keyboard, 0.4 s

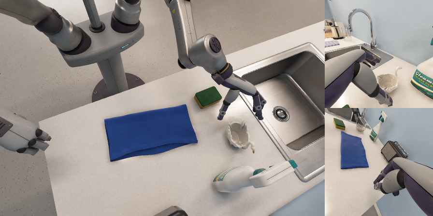R -297 496 123, 1 100 1, 87 0 -49, 0, tips 16 45 137, 23 55 138, 5 35 93, -11 29 80. L 293 532 222, 13 79 -60, -99 15 -3, 106, tips 17 12 135, 28 -115 137, 5 -116 138, -18 -116 134. Camera 647, 5 91 41, 100 -6 0

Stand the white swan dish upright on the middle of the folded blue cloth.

R> thumb 0 -1 1 index 0 1 1 L> d10 f42 s30 k6 q3
